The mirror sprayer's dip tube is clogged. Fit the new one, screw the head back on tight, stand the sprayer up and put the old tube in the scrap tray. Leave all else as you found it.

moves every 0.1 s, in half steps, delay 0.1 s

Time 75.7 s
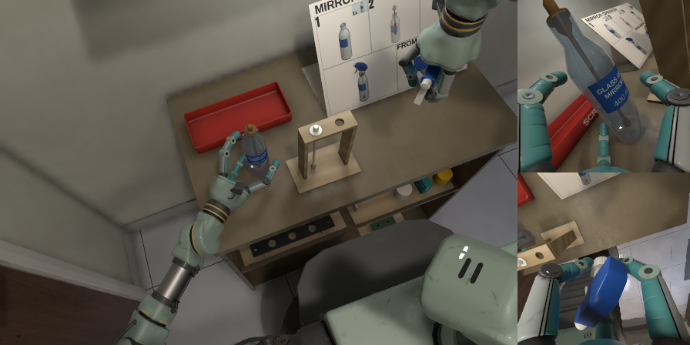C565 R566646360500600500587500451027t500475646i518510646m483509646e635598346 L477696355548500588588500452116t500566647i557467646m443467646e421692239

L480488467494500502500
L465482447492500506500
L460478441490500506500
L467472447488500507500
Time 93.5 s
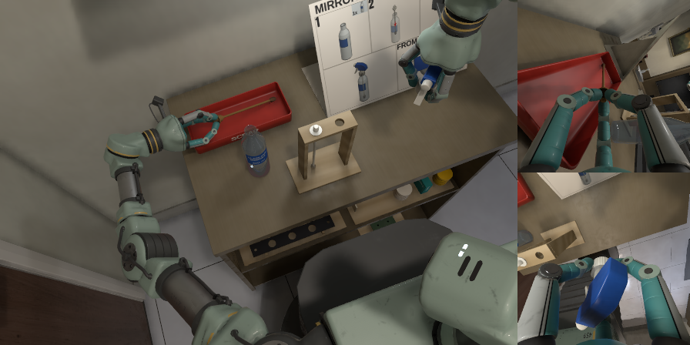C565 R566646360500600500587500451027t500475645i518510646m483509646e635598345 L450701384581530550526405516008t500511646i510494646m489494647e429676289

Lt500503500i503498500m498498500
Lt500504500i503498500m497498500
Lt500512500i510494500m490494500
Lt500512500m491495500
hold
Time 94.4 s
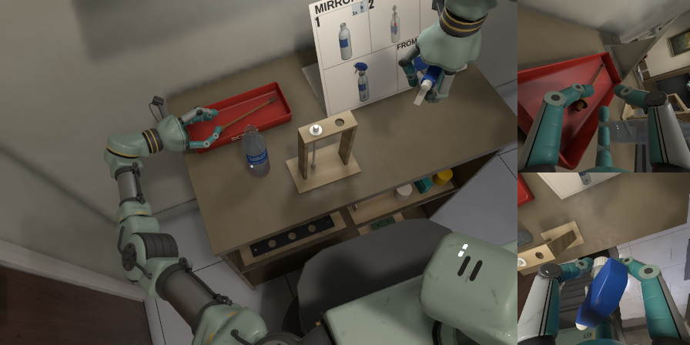C565 R566646360500600500587500451027t500475645i518510646m483509646e635598345 L450701384581530550526405516035t500526646i522488646m478487647e429676289

L504482490500504504500
L508466482500508511500
L509444470501512517500
L512430462500514520500
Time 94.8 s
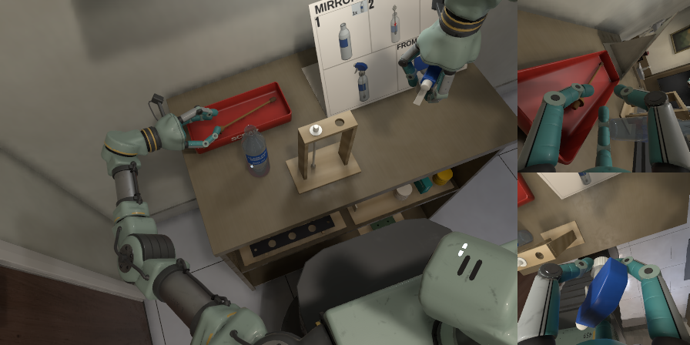C565 R566646360500600500587500451027t500475645i518510646m483509646e635598345 L451696381581535547531406515035t500526646i522488646m478487647e426674287

L515418459499516524500
L521414457498518527500
L528416454500522530500
L534420451498522531500
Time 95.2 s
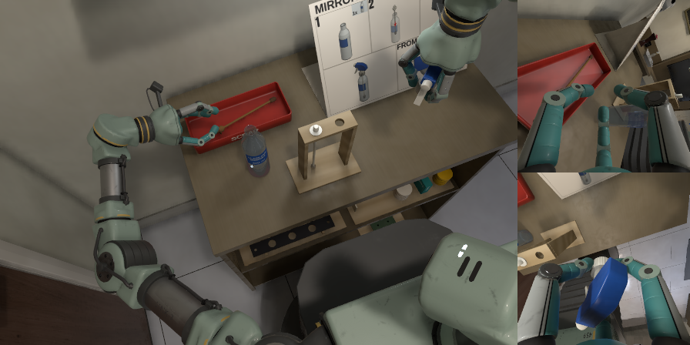C565 R566646360500600500587500451027t500475645i518510646m483509646e635598345 L454683374579547538547412511035t500526646i522488646m478487647e420665282

L537424450499524533500e484446498
L542424450499522533500
L549426447499524533500
L554428447498522531500
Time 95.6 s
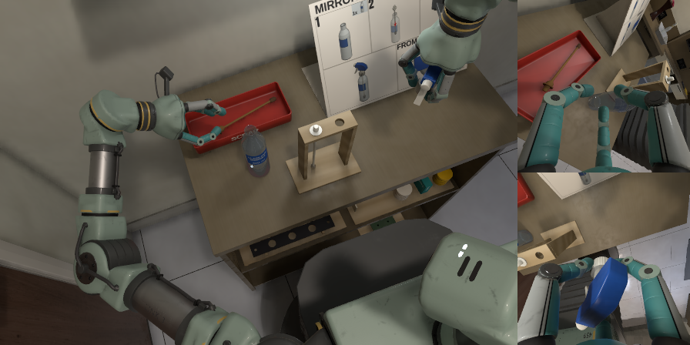C565 R566646360500600500587500451027t500475645i518510646m483509646e635598345 L460671365573563528564424504035t500526646i522488646m478487647e417655282

L559430449498524531500
L563434454500524530500
L565438460501524532500
L566444461501522532500
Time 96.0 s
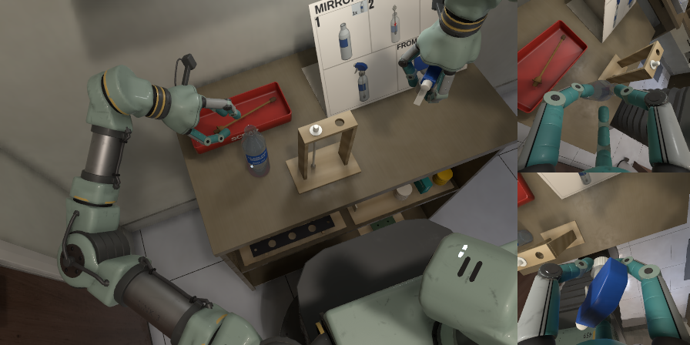C565 R566646360500600500587500451027t500475645i518510646m483509646e635598345 L470660357563576518578437495035t500526646i522488646m478487647e417644285

L568452465499522533500
L571460468499522533500
L570472475499524533500
L567482483499522533500
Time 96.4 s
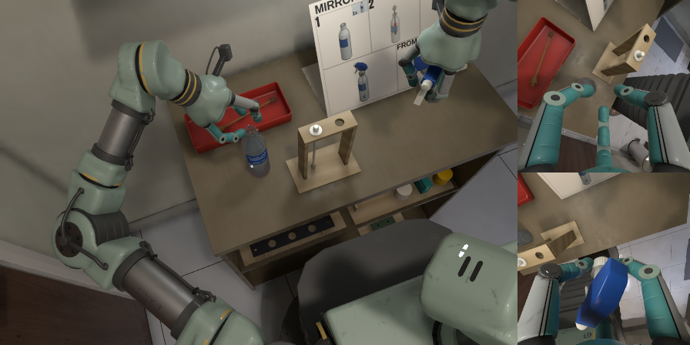C565 R566646360500600500587500451027t500475645i518510646m483509646e635598345 L480654352550586511586452485035t500526646i522488646m478487647e420636289

L566490487499522533500
L568494491501522532500
L573496493500524530500
L577498498500524530500
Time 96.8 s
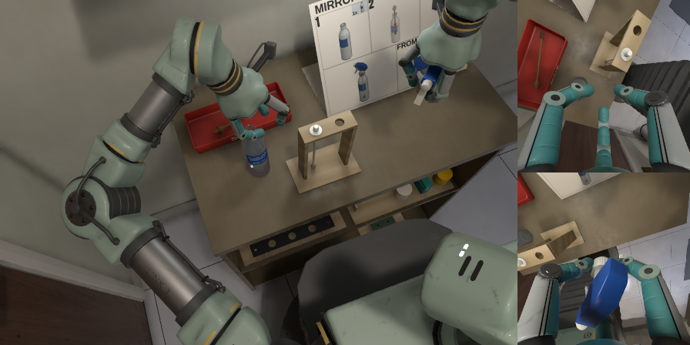C565 R567646360500600500587500451027t500475645i518510646m483509646e635598345 L493653350531595504592472472035t500526646i522488646m478487647e430624300

L578500500499522533500
L578500504499522533500
L575504503500520530500
L571506505500518526500e587468548
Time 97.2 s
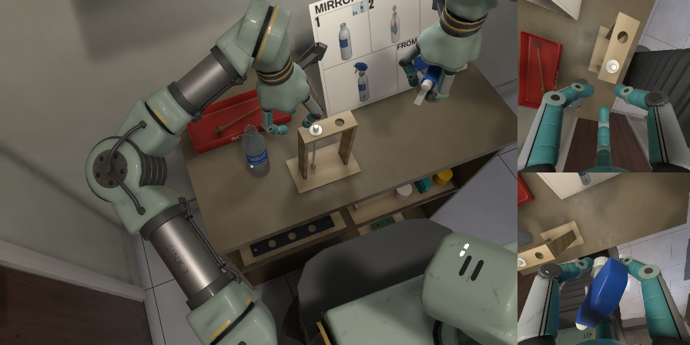C565 R567646361500600500587500451027t500475645i518510646m483509646e635598345 L506653351512599501591489459035t500526646i522488646m478487647e445614310

L560508503500516522500
L545508505501512517500
L525504503500508511500
L511502500
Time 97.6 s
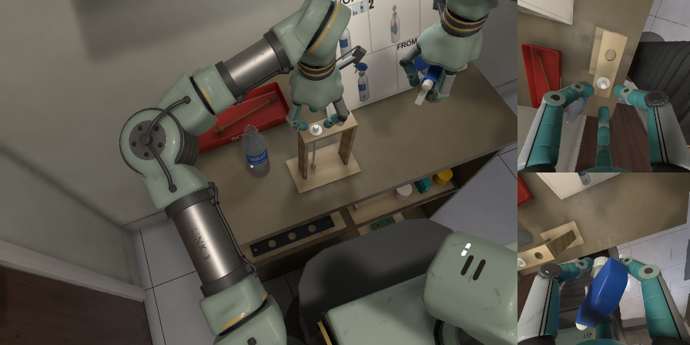C565 R567646361500600500587500451027t500475645i518510646m483509646e635598345 L515655352500600500588499452035t500526646i522488646m478487647e456610315

hold
Rt501531482i469474473m527482481
hold
hold
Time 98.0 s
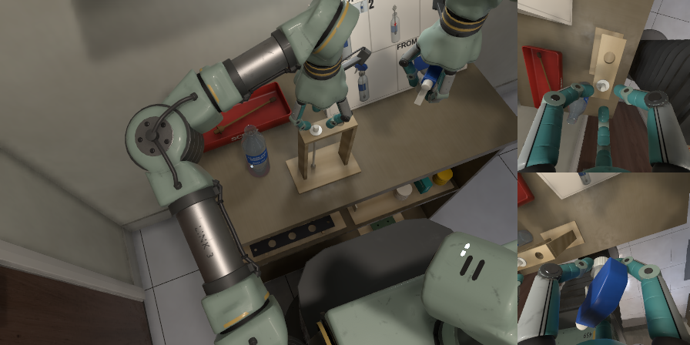C565 R567646360500600500587500451027t500475645i518510646m483510646e635598345 L515655352500600500588500452035t500526646i522488646m478487647e457610316

hold
L498498496
L496498495
hold
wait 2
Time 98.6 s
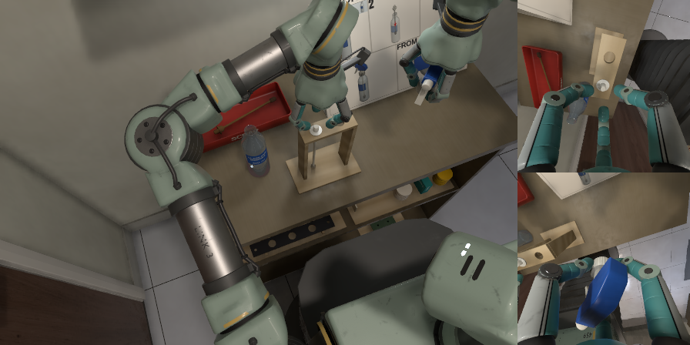C565 R567646361500600500587500451027t500475645i518510646m483510646e635598345 L515655352500600500588500452035t500526646i522488646m478487647e456610315

hold
L498504496t500498499i497501499m503502498
L498510496t500491497i489506496m512507495
L498520496t500497499i496502499m504503499
L498526496t500491497i489507495m511507495
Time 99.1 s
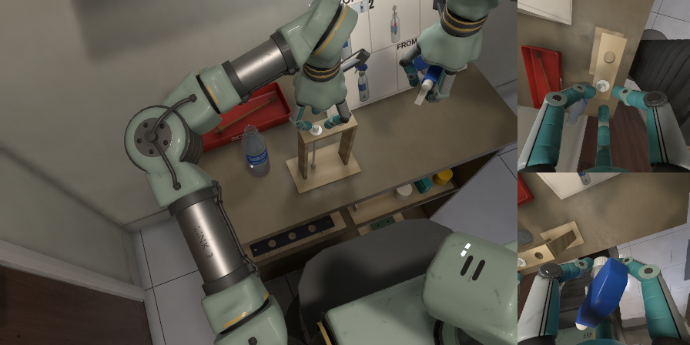C565 R567646361500600500587500451027t500475645i518510646m483510646e635598345 L515657352500600500588500452021t500520645i515491644m485491644e456611316

L498528496t500501501i501500501m499499501
L499528498t500503502i505497503m495497503
L499524498
L499520498i505497502m495497502
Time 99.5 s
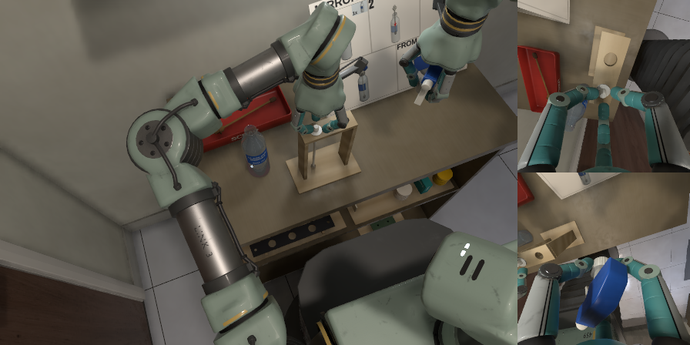C565 R567646361500600500587500451027t500475645i518510646m483510646e635598345 L515662352500600500588500452026t500522646i518490646m482490646e455615316

L497512497
hold
hold
hold
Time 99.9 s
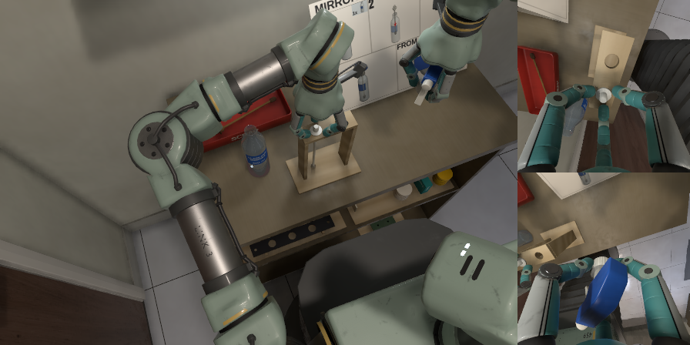C565 R567646361500600500587500451027t500475645i518510646m483510646e635598345 L514664352500600500588500452030t500523646i520489647m480489646e455616317

L500496496t500496500i496502500m503502500
Lt500495500m504502500
Lt500495500i496503500m504502500
L498496496t500495500i495503500m504502500
Lt500495500m504502500
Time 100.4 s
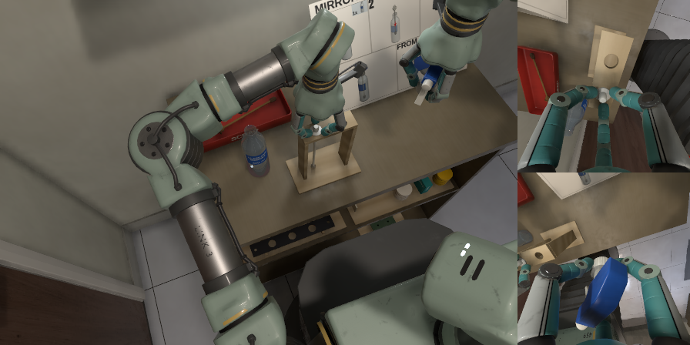C565 R567646361500600500587500451027t500475645i518510646m483510646e635598345 L515664352500600500588500452019t500517647i515491647m484491646e455616317

Lt500495500i495503500m504502500
Lt500495500i495503500m504503500
Lt500495500i495503500m504503500
Lt500500499i500500499m504503500
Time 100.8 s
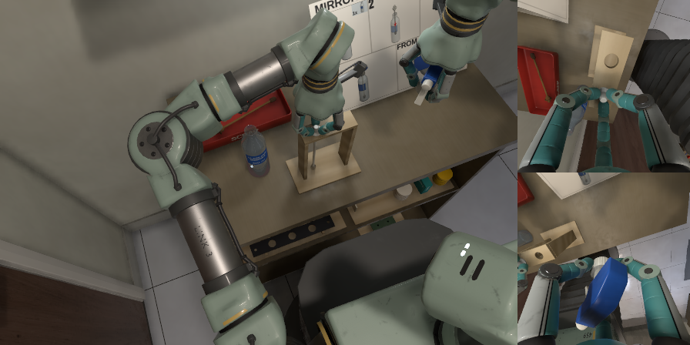C565 R567646361500600500587500451027t500475645i518510646m483510646e635598345 L514663352500600500588500452010t500512647i512493648m488493647e455616317

Lt500497498i494503497m504502498
Lt500490495i486508492m511507493
Lt500487494i484509491m513508491
hold
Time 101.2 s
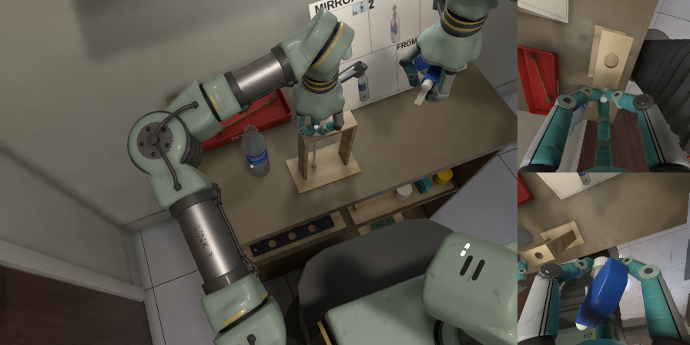C565 R567646361500600500587500451027t500475645i518510646m483510646e635598345 L514664352500600500588500452007t500511646i510494647m490494646e455616317

Li486508492
Lm513508492
Li487509492
hold
hold
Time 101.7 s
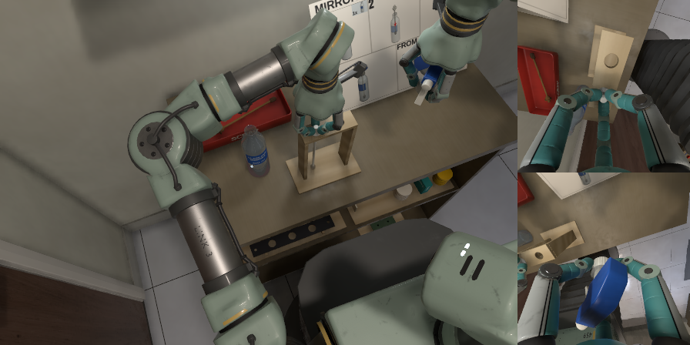C565 R567646361500600500587500451027t500475645i518510646m483510646e635598345 L514664352500600500588500452007t500511646i510494647m490494646e455616317

L498492496
L498486496
L498476496
L500470496
L500464496
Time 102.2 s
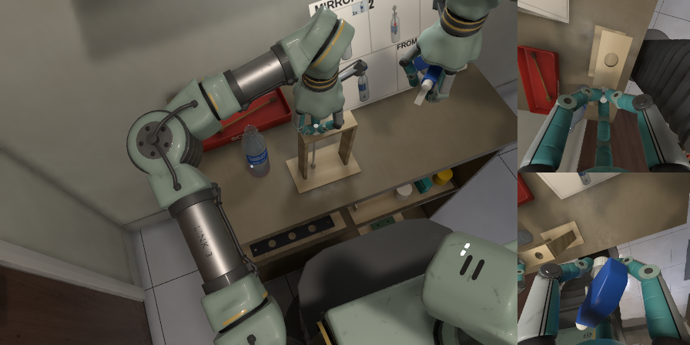C565 R567646361500600500587500451027t500475645i518510646m483510646e635598345 L514662352500600500588500452007t500511646i510494647m490494646e455615316

L498462496
L498460496
L498460496
Rt501530483i469474474 L498462496
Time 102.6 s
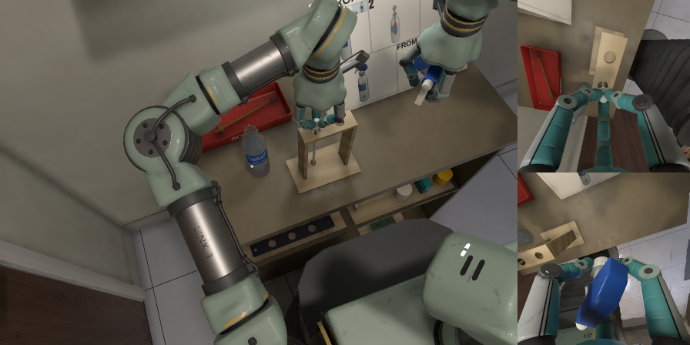C565 R567646361500600500587500451027t500475645i518510646m483510646e635598345 L514656352500600500588500452007t500511646i510494646m490494646e456610315

L498464496e507484497
L497470497
L497476499
L497484499
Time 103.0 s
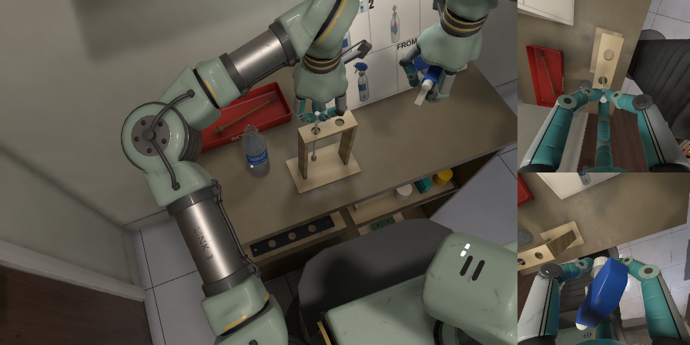C565 R567646361500600500587500451027t500475645i518510646m483509646e635598345 L514650352500600500588500452007t500511646i510494646m490494646e457606314

L498492496
hold
Lm513509492
hold
L498496496
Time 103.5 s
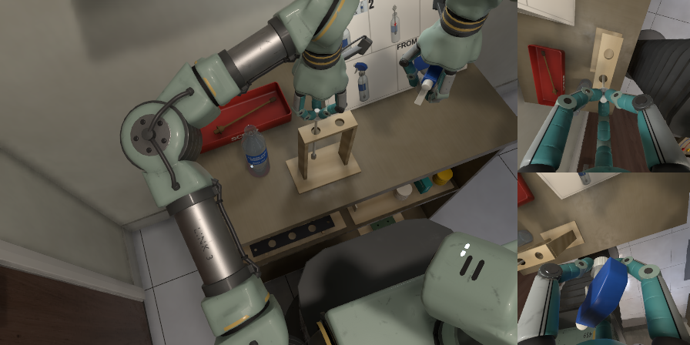C565 R567646361500600500587500451027t500475645i518510646m483509646e635598345 L514648352500600500588500452007t500511646i510494646m490494646e457606314

L497486499
L497472499
L499454498
L501440497
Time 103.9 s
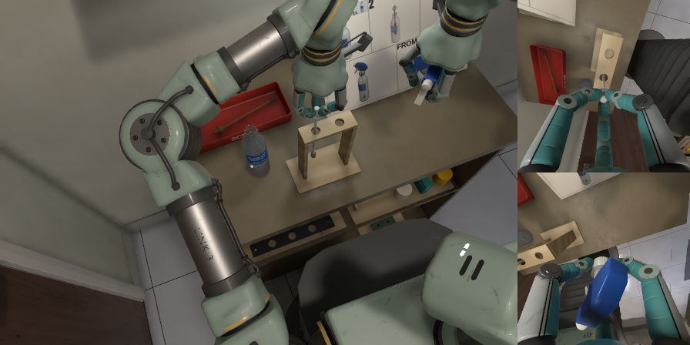C565 R567646361500600500587500451027t500475645i518510646m483509646e635598345 L514646352500600500588500452007t500511646i510494646m490494646e457604314

L499430498
L498426501
L497428499
L499432498
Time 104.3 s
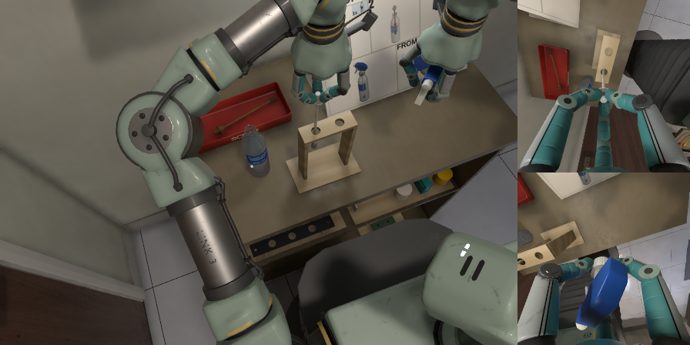C565 R567646360500600500587500451027t500475645i518510646m483509646e635598345 L514633353500600500588500452007t500511646i510494646m490494646e462594310

L498438496
L497444497
L496450495
L498454494
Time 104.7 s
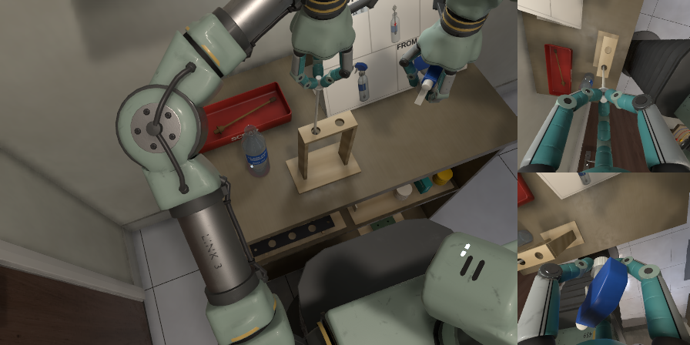C565 R567646361500600500587500451027t500475645i518510646m483509646e635598345 L514624353500600500588500452007t500511646i510494646m490494646e464588307

L498456494i488510492m512510491
L500456494
L500458494
L500460494
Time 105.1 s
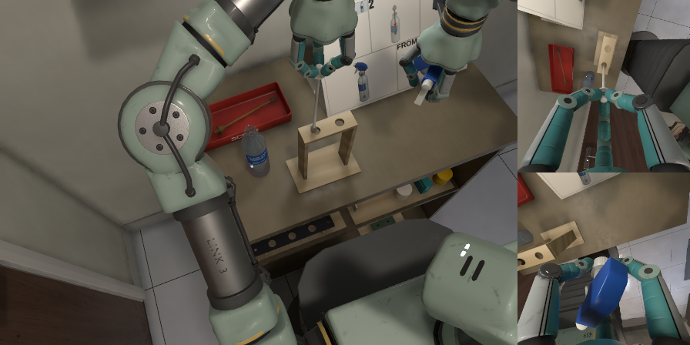C565 R567646361500600500587500451027t500475645i518510646m483509646e635598345 L514616352500600500588500452007t500511646i510495646m490495646e469581304

L490472496
L477480497e497496497
L459490500
L444492502
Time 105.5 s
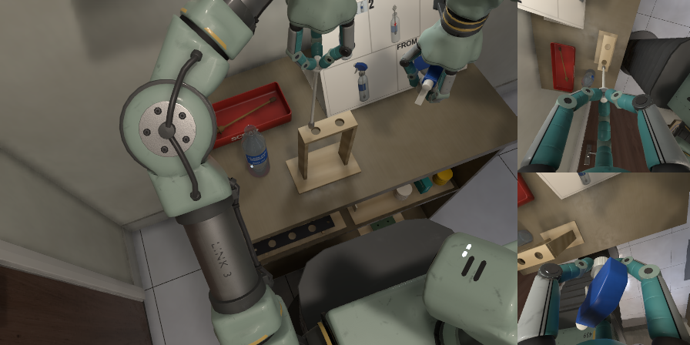C565 R567646360500600500587500451027t500475645i518510646m483509646e635598346 L511612352500600500588500452007t500511646i510495646m490495646e468579302

L432496504
L424498506
L424498504
L424498504
